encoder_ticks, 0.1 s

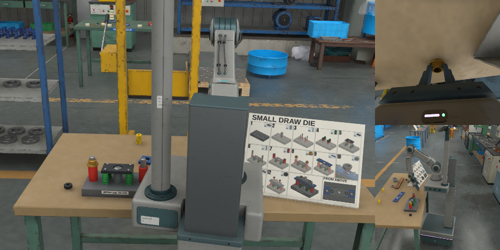R joints -6 51 -2 132 6 21 -4, 305 21 23, -41 -2 -91, 4 -100 0, 28. Torso joints 616. Base. Camera -1068 -55 809, 92 13 -37, 15 -99 3
1983,2623,2029,3555,2117,2289,2002,28,616,0,0,2048

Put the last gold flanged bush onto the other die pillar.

1980,2605,2028,3564,2117,2298,2004,18,616,0,0,2048
